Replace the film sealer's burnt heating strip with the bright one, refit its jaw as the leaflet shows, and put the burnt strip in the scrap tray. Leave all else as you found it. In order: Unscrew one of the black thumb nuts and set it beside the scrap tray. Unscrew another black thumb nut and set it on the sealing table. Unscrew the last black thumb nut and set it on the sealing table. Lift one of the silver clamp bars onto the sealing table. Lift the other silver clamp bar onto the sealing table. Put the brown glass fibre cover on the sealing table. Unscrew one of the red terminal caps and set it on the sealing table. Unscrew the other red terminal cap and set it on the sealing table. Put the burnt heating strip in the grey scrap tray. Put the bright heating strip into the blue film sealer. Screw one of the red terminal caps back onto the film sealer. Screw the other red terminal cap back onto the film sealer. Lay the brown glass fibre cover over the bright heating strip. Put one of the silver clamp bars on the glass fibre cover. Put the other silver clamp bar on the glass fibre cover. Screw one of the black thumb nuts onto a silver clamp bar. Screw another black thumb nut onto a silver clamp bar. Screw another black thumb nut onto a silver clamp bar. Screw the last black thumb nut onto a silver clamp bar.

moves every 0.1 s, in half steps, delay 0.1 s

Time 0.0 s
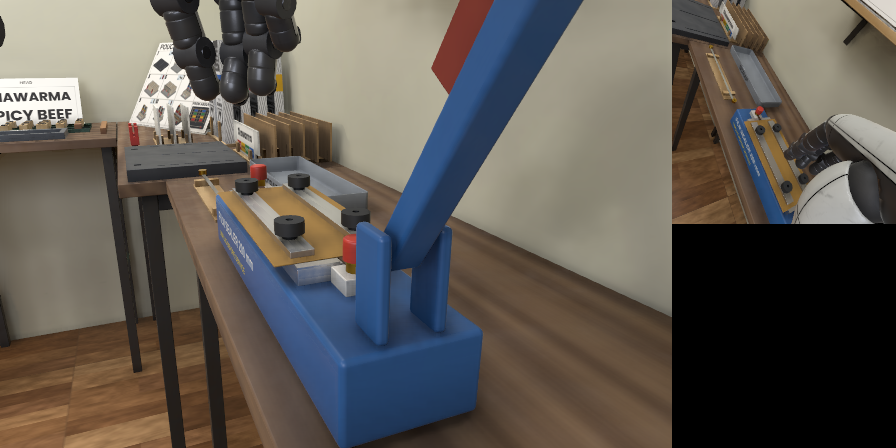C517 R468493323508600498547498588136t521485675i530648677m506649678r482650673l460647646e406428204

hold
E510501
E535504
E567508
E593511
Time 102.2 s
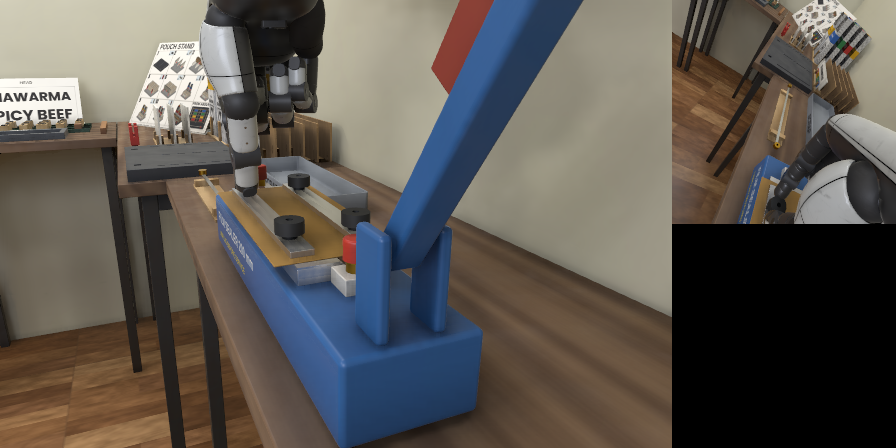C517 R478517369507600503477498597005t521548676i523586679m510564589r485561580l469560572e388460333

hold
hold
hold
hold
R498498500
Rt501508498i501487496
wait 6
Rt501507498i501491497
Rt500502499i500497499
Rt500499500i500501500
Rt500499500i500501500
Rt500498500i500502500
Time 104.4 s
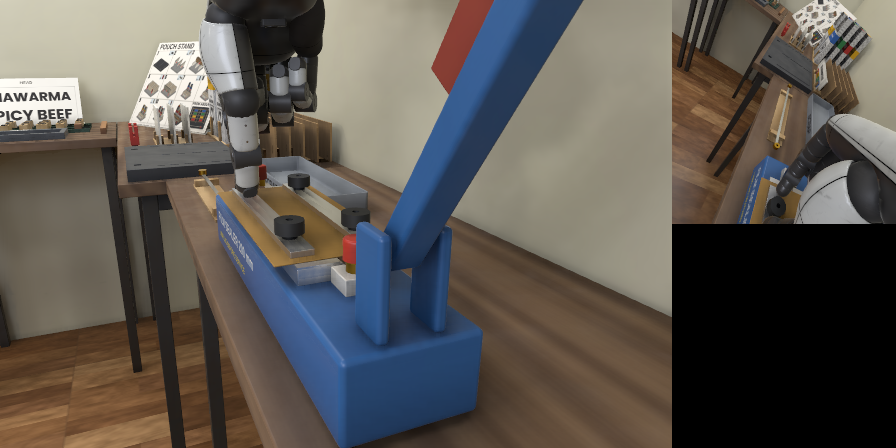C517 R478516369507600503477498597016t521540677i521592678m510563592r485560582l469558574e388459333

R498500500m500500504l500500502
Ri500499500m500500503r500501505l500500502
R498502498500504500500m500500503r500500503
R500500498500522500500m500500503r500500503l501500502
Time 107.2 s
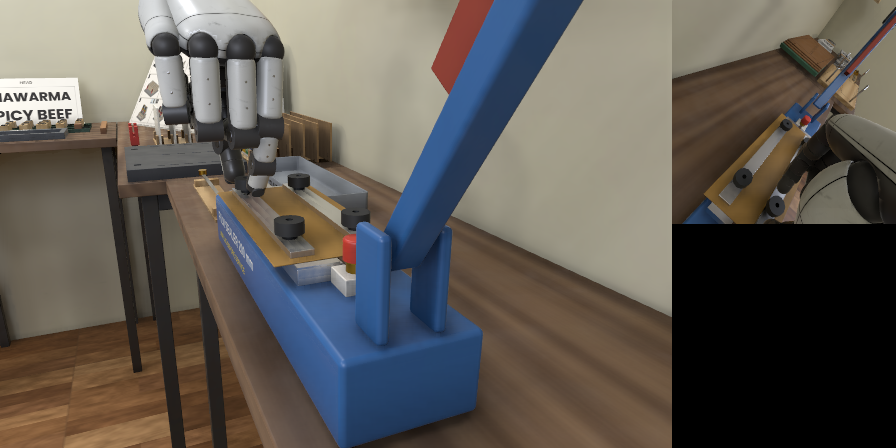C517 R480516373495600496547498412018t521539677i522595678m508561605r486557593l470555584e376458336

R500502500500530502500
R500500500500510502500
hold
R498500498
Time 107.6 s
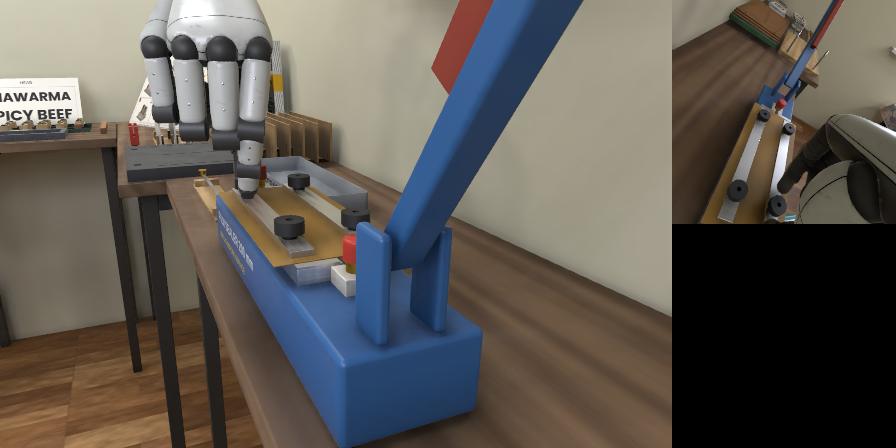C517 R480517373494600497523498403018t521539677i522595678m508561605r486557593l470555584e383459341

R498500498t501502500i500498500
Rt501505500i500495500
hold
Rt500504500i500495500
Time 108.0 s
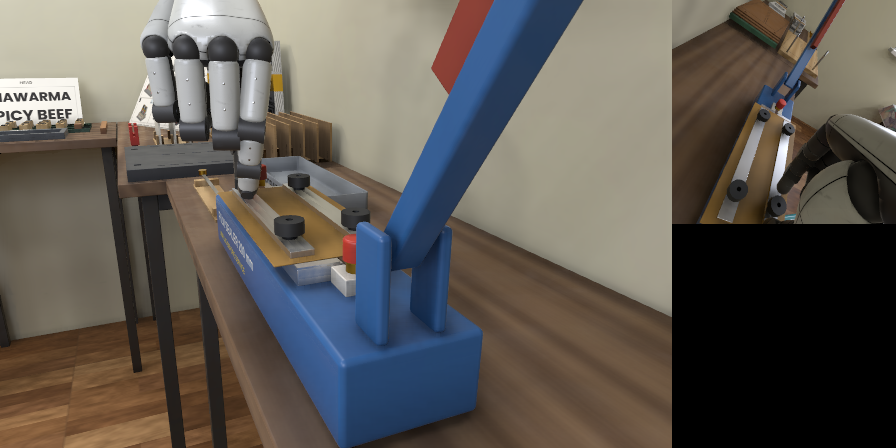C517 R480517373493600496523498403015t521541677i522593678m508561605r486557593l470555584e384459342

Rt500504500i500495500
Rt500504500i500495500
Rt500504500i500495500
Rt499500500i500499500
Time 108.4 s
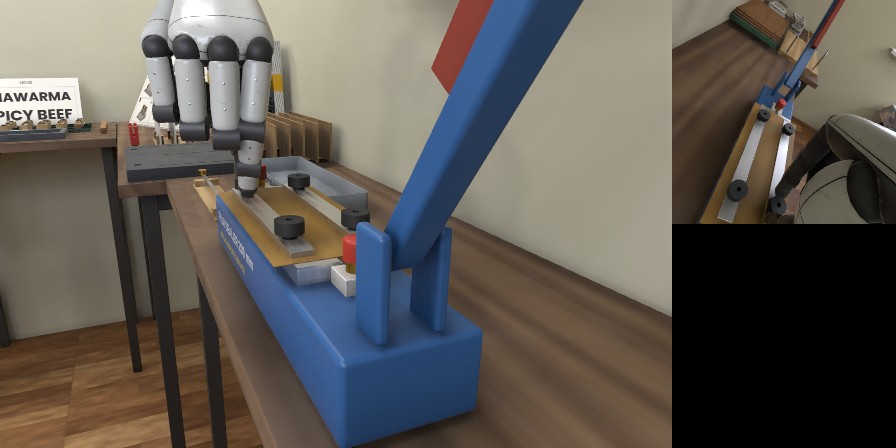C517 R480517373493600496523498403007t522546677i522587678m508561605r486557593l470555584e384459342

Rt500503499i500495499r500500499
Rt500507498i501492497m500500496r500500496l500501497
R498500500500498500500t501510497i502489496l501501496
R498498500500484500500m501500495r500500496
R500498500500462500500i501491497m500500495r500500496l501501496
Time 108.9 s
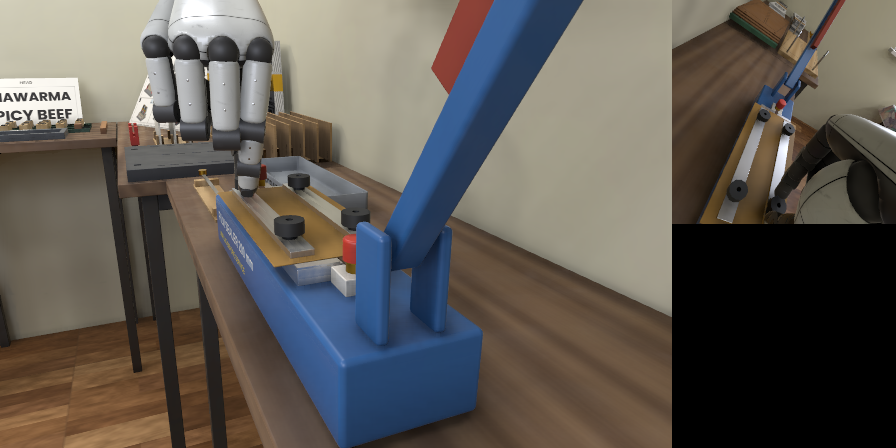C517 R480517373493600496523498403005t522548676i522585678m509562602r486557590l470556581e384459341

R500496498500438500500m500500496r500501496
R500496498502418500500m500500496r500501496l500501497
R498498498502408498500m500500496r500501496l500501497
R498498498503408496500
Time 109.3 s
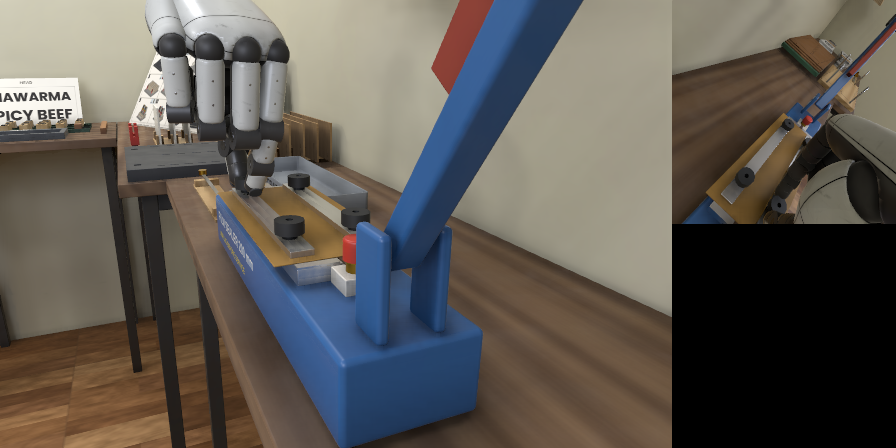C517 R480517373493600493562499421005t522548676i522585678m509562597r486558585l470557577e373458334

R498496500503412496500m500500496r500501496l500501497
R498498500503420496500
R498498498503426496500m500501496r499501497l500501498
R498498498503436496500
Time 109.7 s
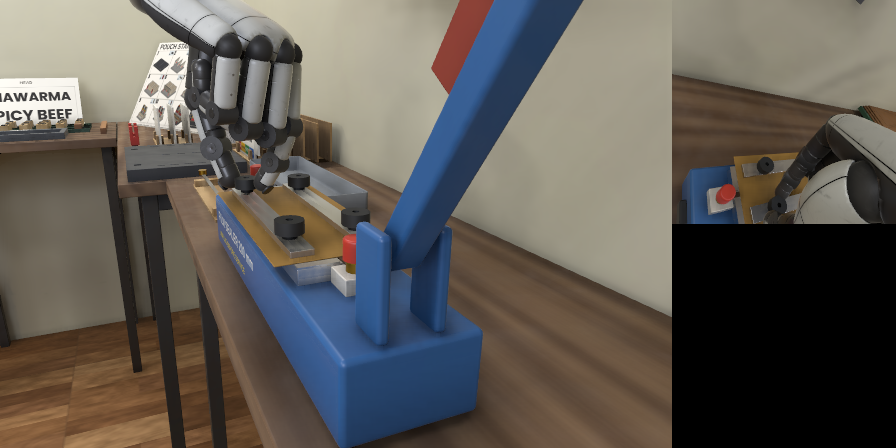C517 R478517373498600491597499476005t522548676i522586678m509562592r486559581l469559573e357459324

R498498498502442498500t500508498m500501498r499502499
R498498498502446498500
R498498498504448499500
R498500498504446499500
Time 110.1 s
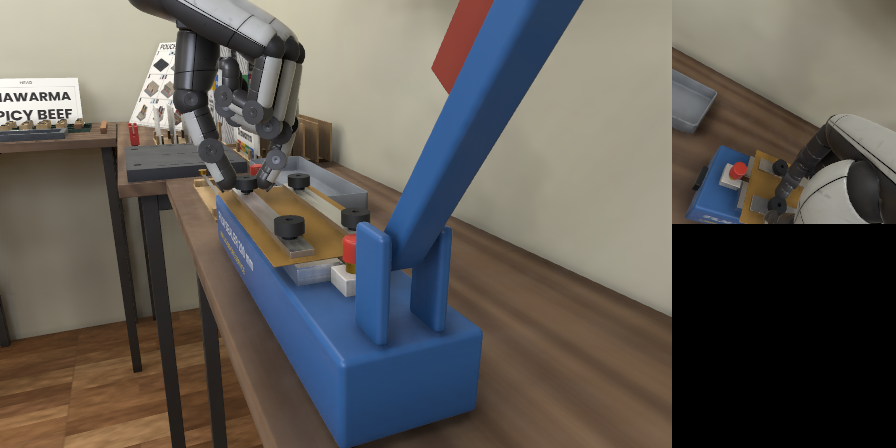C517 R477517373503600491598499521005t522548676i522586678m509564589r485560580l469559572e351461325

R500500498502448498500
R500500498502448500500
R500500498502444500500
R500498498502444500500
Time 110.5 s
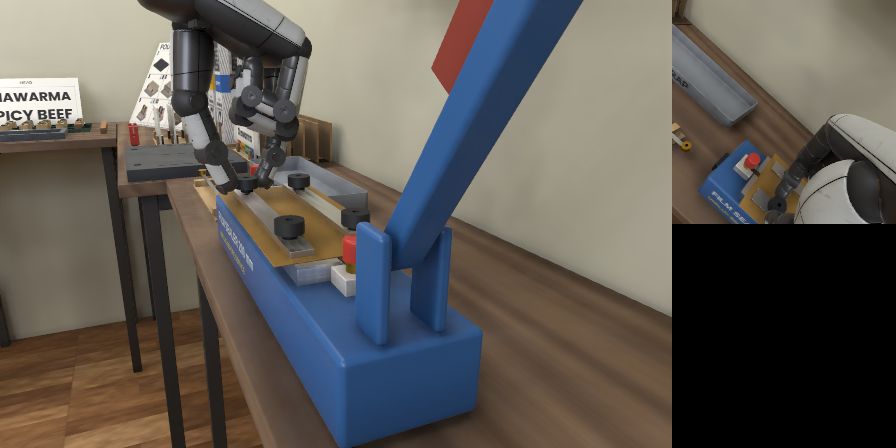C517 R477517372506600494582499558005t522548676i522586678m509564589r485561580l469559572e353460329

R500498498502442500500
R500500498502436502500
R500500498502430502500
R500500498501424504500
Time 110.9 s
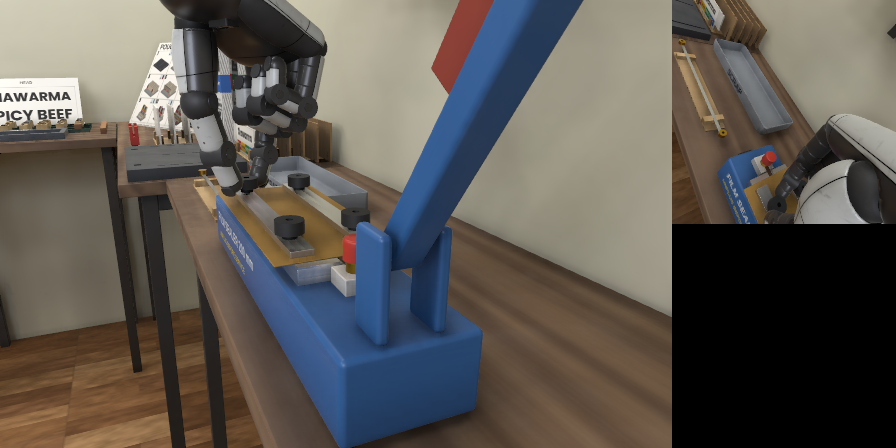C517 R477517371509600497548498588005t522548676i522586678m509564589r485561580l469559572e363458332

R498500498501420504500
R500500500501426504500
R500500500499442504500
R500500498499462504500
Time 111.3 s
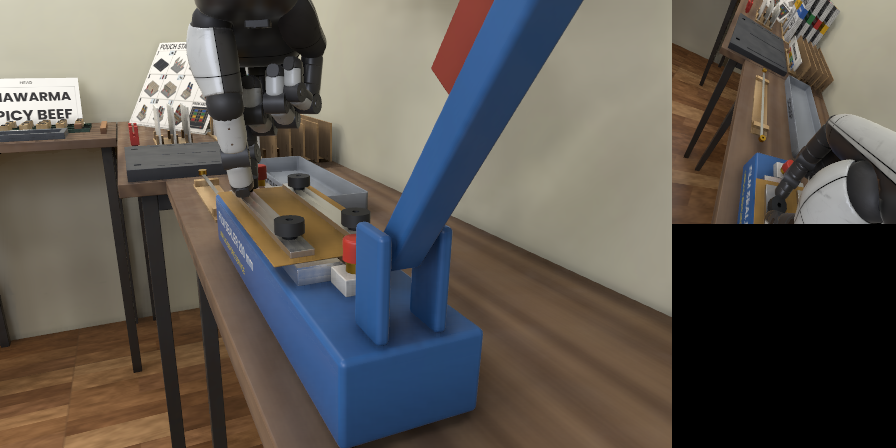C517 R477517370510600502500498600005t522548676i522586678m509564589r485561580l469559572e381458333

R498500498499484504500
R498500500
hold
hold
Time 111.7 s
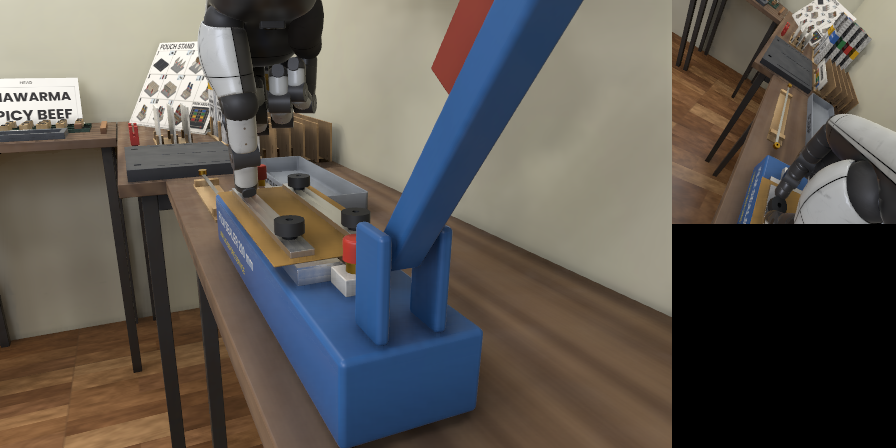C517 R478517369508600504477498597005t521548676i522586678m509564589r485561580l469559572e388459333

R498498498
hold
R498496500
R498494498
R498494498
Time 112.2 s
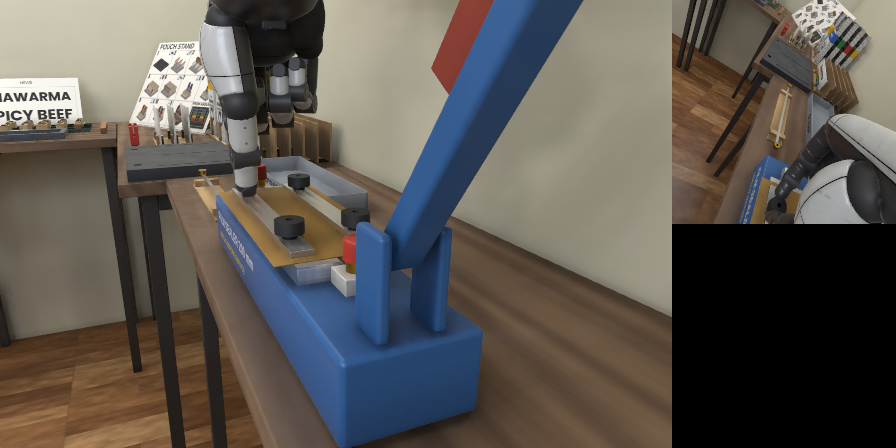C517 R478517369507600503477498597005t521548676i522586678m509564589r485561580l469559572e388459333

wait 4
R498498500
hold
hold
hold
R498498500
hold
hold
hold
Ri501491498
Rt500503499i500496499
Rt500499500i500501500
Rt500499500
Rt500499500i500502500
Rt500498500i499502500
Rt500496500i499504500
Rt500494500i499505500m500499507r500500504l501497504
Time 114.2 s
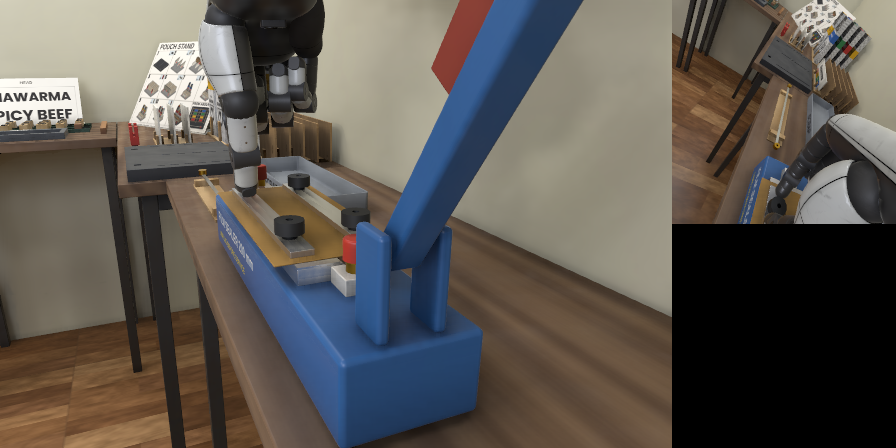C517 R478517369507600504477498597010t521545676i522589678m509564589r485561580l469559572e388459333

Ri500504500m500499506r500498505l500498504
Rm500499511r500497510l501498508
Rt500499500l501499506
Rm499501505r500499507l500500504
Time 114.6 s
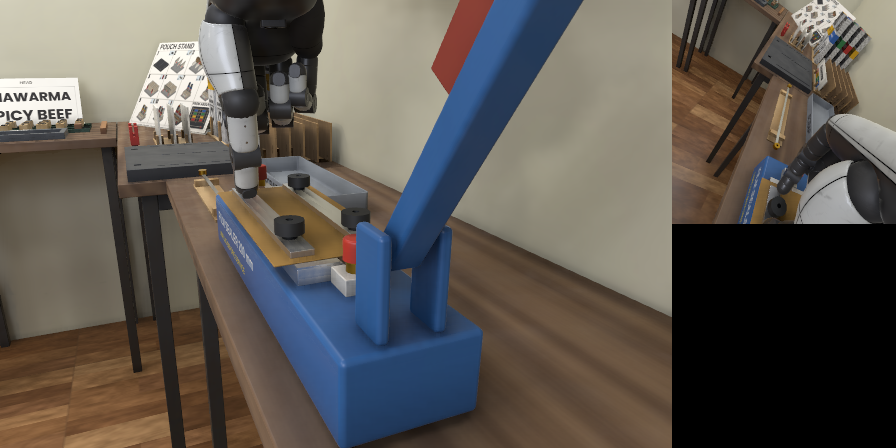C517 R478517369507600503477498597017t521540676i522594678m509562599r485558588l469556580e388459333

R498500498m499500503l500500502
R498500498500514500500m500500503l500500502
R500500500500534500500m500500503r500500501
R498498500500556498500m500500502l501499502
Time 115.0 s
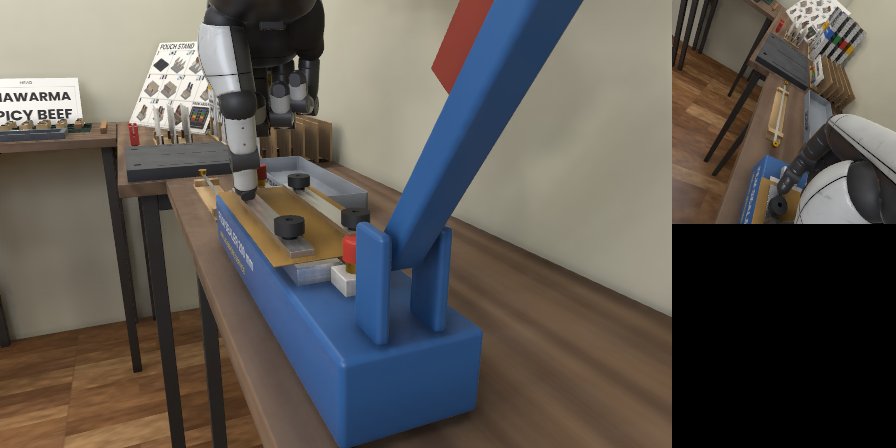C517 R478517369507600503485498599017t521539676i522594678m509562603r486557593l469556583e387459333

R498498500500572498500m500500502
R496496499500580498500
R498496500501576496500
R498496500501572494500
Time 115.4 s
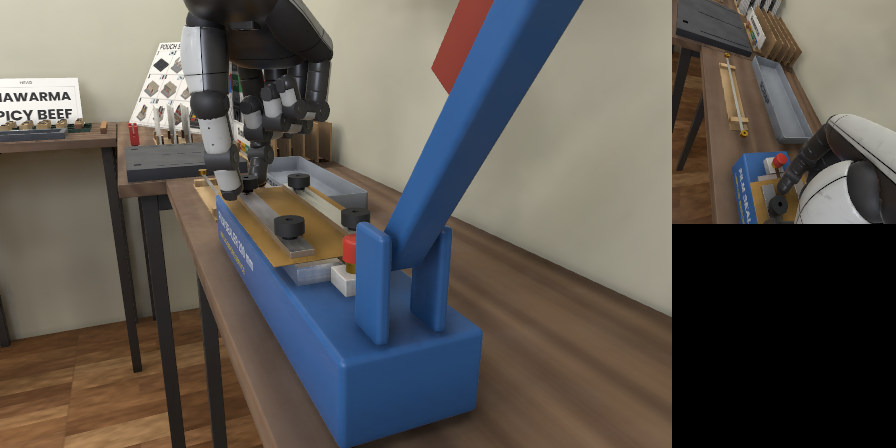C517 R477517370506600498537499593017t521539676i522594678m509562606r486557594l470555585e372458332

R498496500501566496500
R498496500499560496500
R500496500499558496500
R500496500499556496500
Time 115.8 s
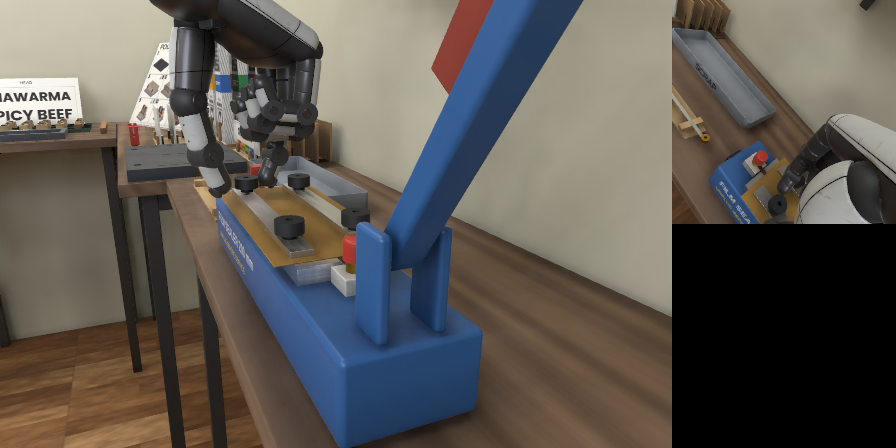C517 R477517371505600495576499565017t521539676i522594678m509562606r486557594l470555585e357459330

R498498500498554498500
R498498500498552498500
R500498500498552498500
R500498502498554498500
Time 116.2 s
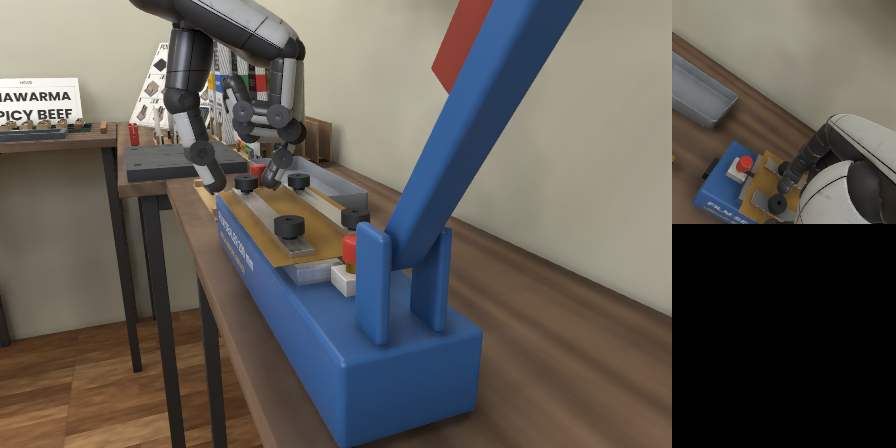C517 R477517372503600493595499530017t521539676i522594678m509562606r486557594l470555585e350461326

R500500502498554500500
R502500500498556500500
R502498500498564500500
R502498500498574500500
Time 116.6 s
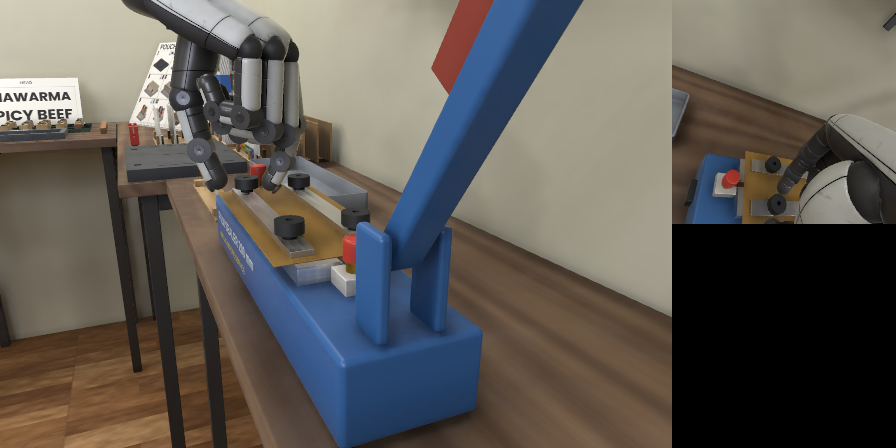C517 R478517373500600493599499488017t521539676i522594678m509562606r486557594l470555585e353460323

R502498500498582500500
R502498500498588500500
R502500500498592502500
R502502500497594504500
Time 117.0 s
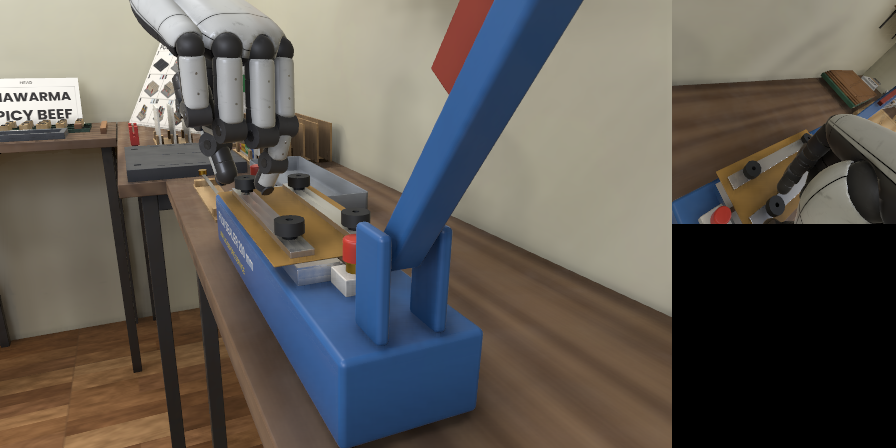C517 R479516373497600495573498432017t521539676i522594678m509562606r486557594l470555585e364458328

R502502502497582504500
R502500502497562504500
R500500500497540504500
R500500500
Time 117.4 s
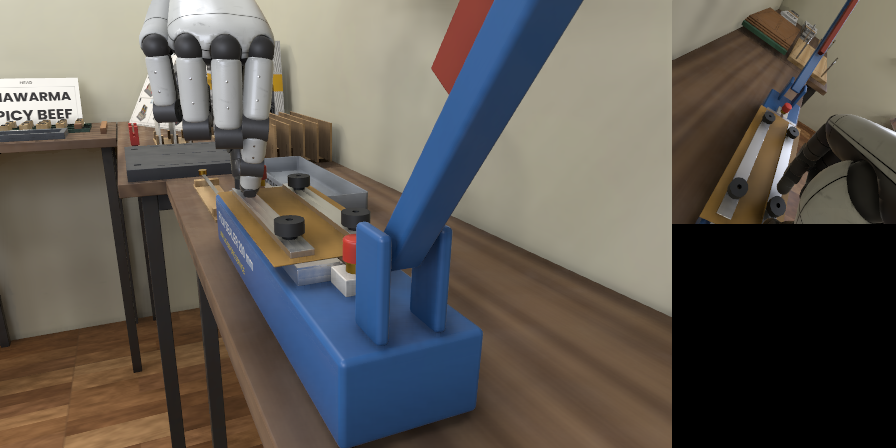C517 R480516373494600496527498404017t521539676i522594678m509562606r486557594l470555585e381459339

R500500500500504502500
hold
hold
Rt500504500i500495500
hold
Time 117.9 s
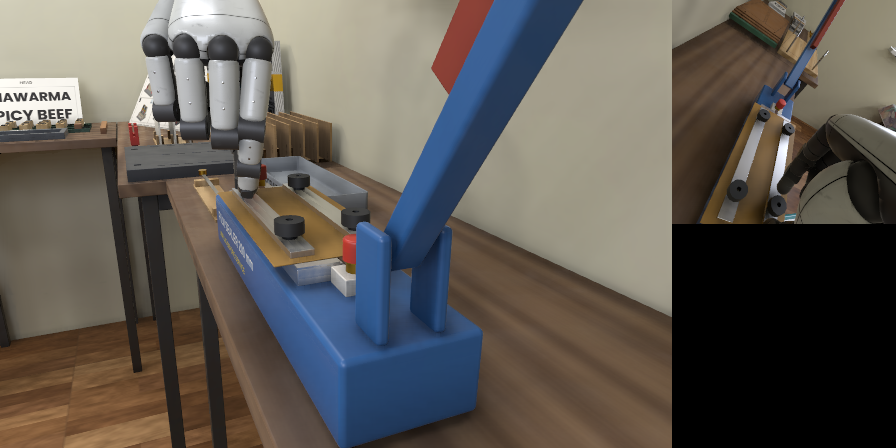C517 R480517373493600496523498403017t521539676i522594678m509562606r486557594l470555585e384459342

Rt500504500i500495500
Rt500504500i500494500
Ri500494500
Rt500504500i500499500
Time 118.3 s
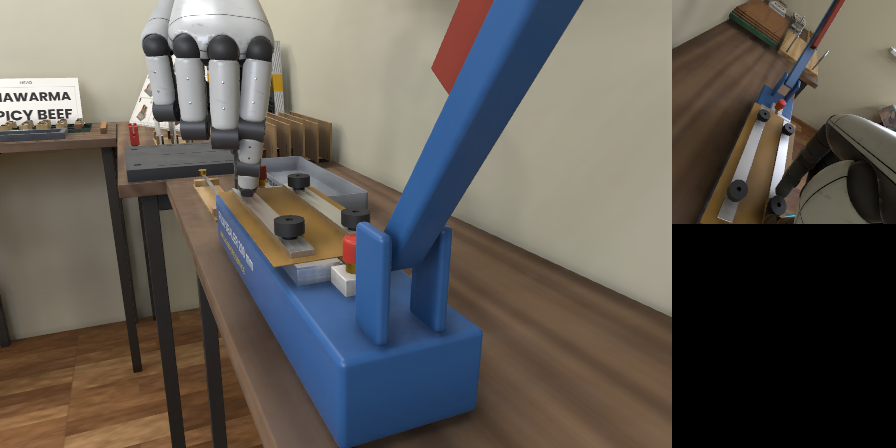C517 R480517373493600496523498403009t521544676i522588678m509562606r486557594l470555585e384459342

Rt500504500
Rt500500499i501496499
Rt500503499i501491498m500500498r500500499l500500499
Rt501506498i502488497m500499495r500500496l501500496
Rt501509498i502487497l501501496
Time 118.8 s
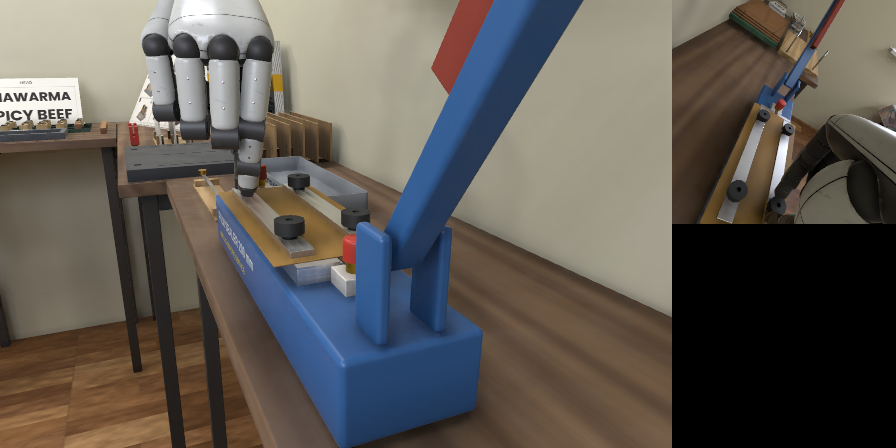C517 R481517373493600496523498403006t521547676i522586679m509562605r486557593l470555584e384459342

Rm500500495r500500496l501501496
R500500500500490500500m500500495r500500496l501501496
R500500500500472500500m500500496r500501496
R498500500500448500500m500500496r500501496l500501497
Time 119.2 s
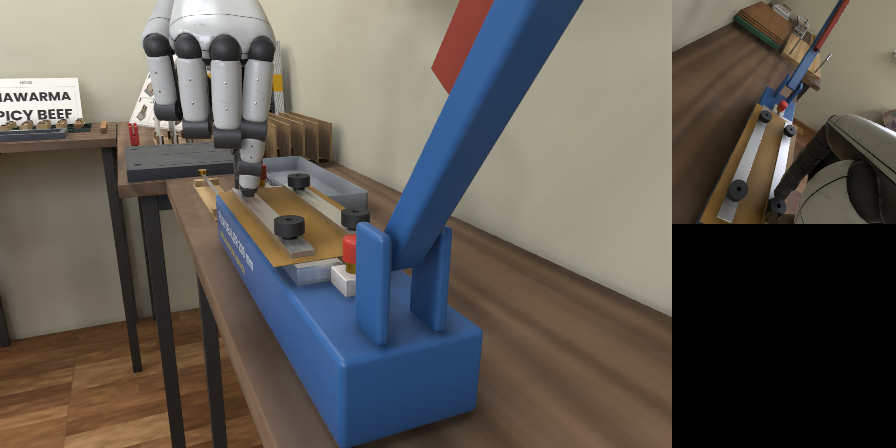C517 R481517373493600496528498404005t521547676i522585679m509562598r486557587l470556578e383459341

R498500500500424500500m500500496r500501496l500501497
R498500500502410500500m500500496r500501496l500501497
R498500500502408498500m500500496r500501496l500501497
R496500499503412496500
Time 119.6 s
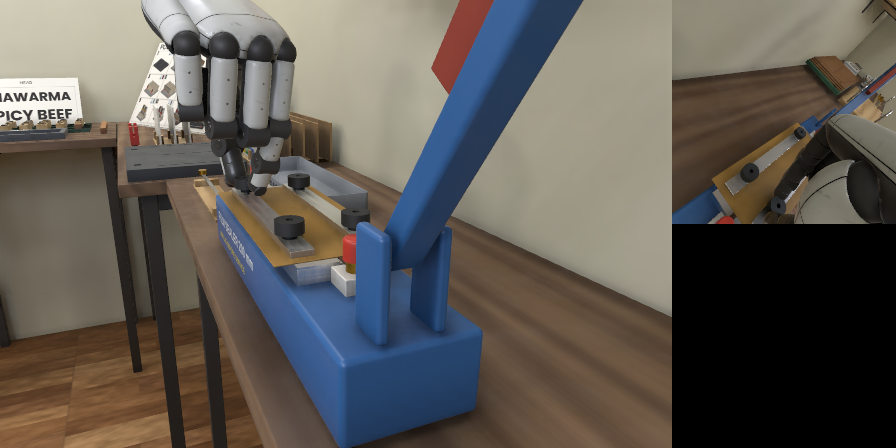C517 R480517373495600492576499435005t521547676i522584679m509562593r486558582l470558574e370458332

R496500499503418496500i501490496m500501497r500502498l500501498
R496500497504424499500
R496500497504432499500m500502498r499502499
R496500497503440496500
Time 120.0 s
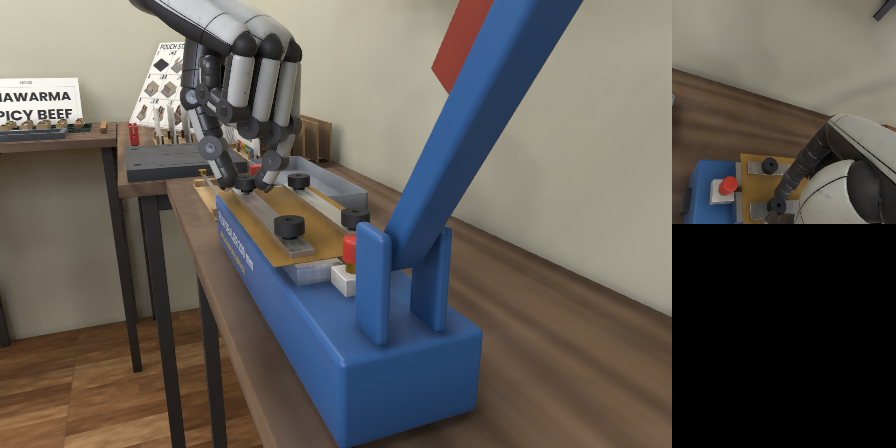C517 R478517373499600491599500490005t522547676i522585678m510563590r486560580l469559572e356460324

R496500499503444496500
R498500498502446498500
R498500498502446500500
R498500498502448500500
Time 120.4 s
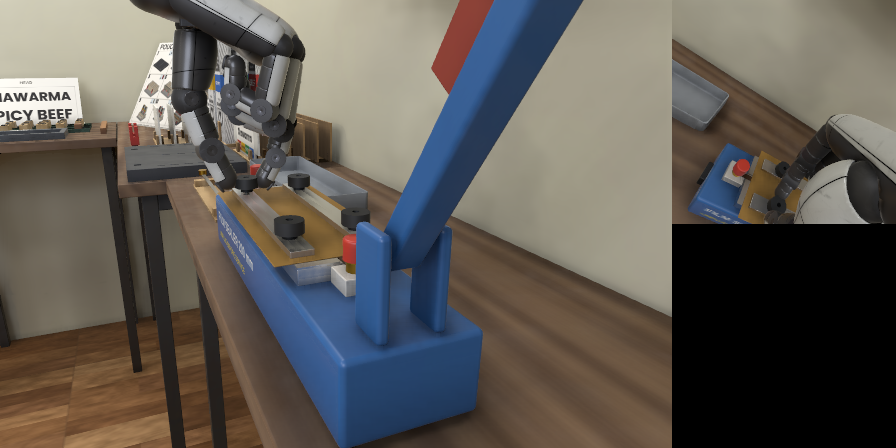C517 R477517372504600492595499532006t522548676i522585678m510564589r485561580l469559572e351461325

R498500498504446501500
R498500498504446501500
R498500498502444500500
R498500500502442500500
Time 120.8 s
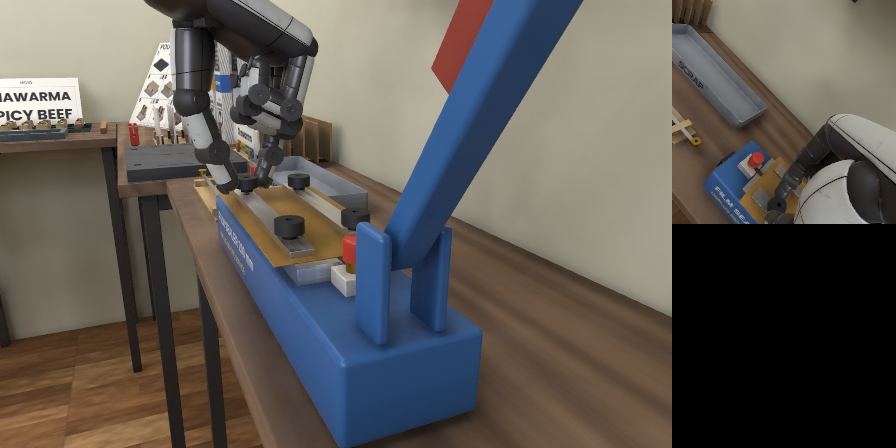C517 R477517372507600495575498566006t522548676i522585678m510564589r485561580l469559572e354460329

R498502500502436502500
R500502498502432502500
R500500498502428502500
R500500500502420502500
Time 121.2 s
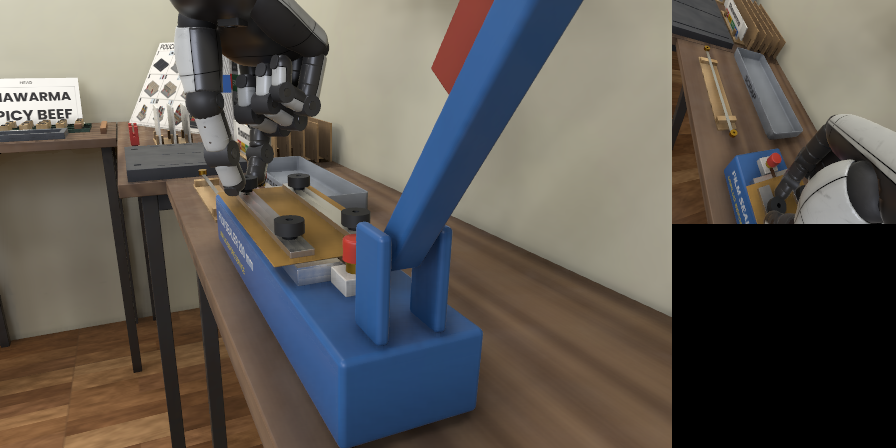C517 R477517371509600499535498594006t521548676i522585678m510564589r485561580l469559572e366458332

R500502500499422504500
R500502498499436504500
R500500500499454504500
R500500500499476504500
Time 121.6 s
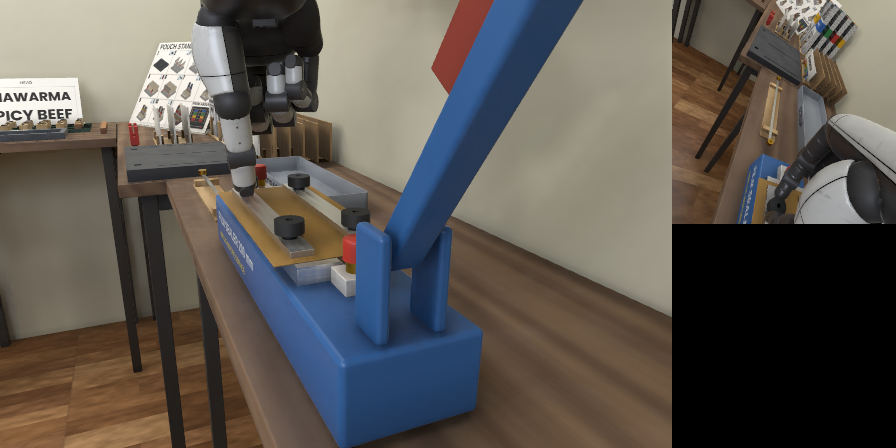C517 R477517369509599503483498599006t521547676i522585678m510564589r485561580l469559572e383459333

hold
hold
hold
hold
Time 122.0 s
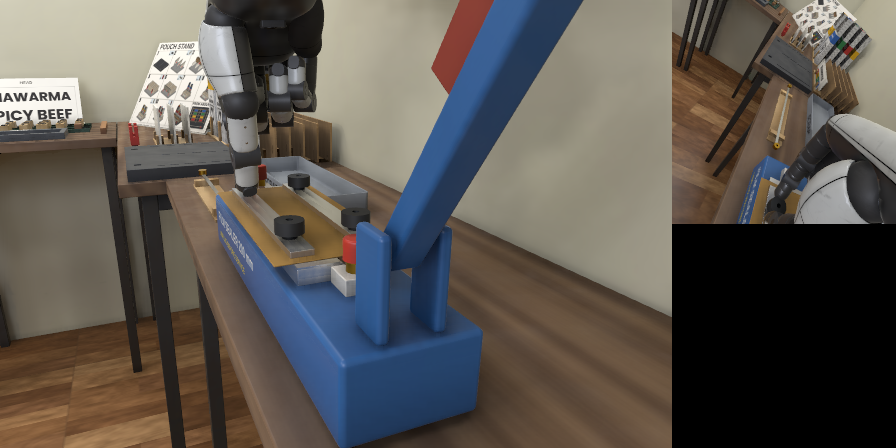C517 R478517370508600504477498597006t521547676i522585678m510564589r485561580l469559572e388459333

R498498498
hold
R498496498
hold
R498496500
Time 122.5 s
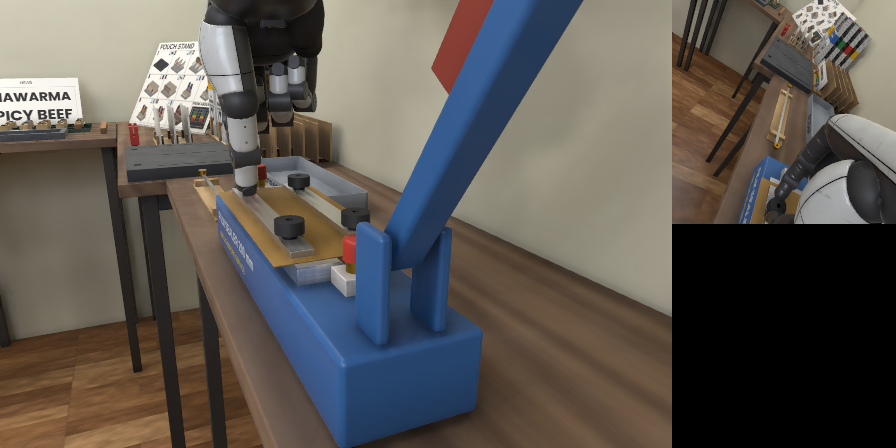C517 R478516369508600504477498597006t521547676i522585678m510564589r485561580l469559572e388459333

hold
hold
hold
hold
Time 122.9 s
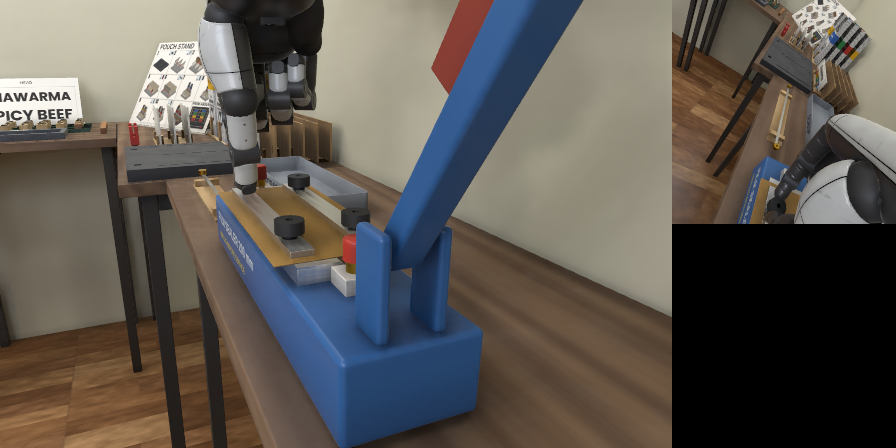C517 R478516369508600504477498597006t521547676i522585678m510564589r485561580l469559572e388459333

hold
R500494500
R498492498
R498492498
R498494498
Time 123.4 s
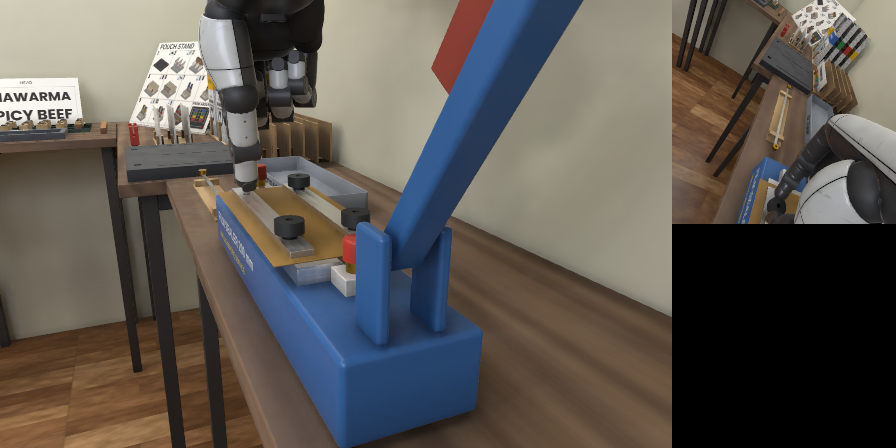C517 R478515369507600504477498597006t521547676i522585678m510564589r485561580l469559572e388459333

R500494500
R500492500
R500490500
hold
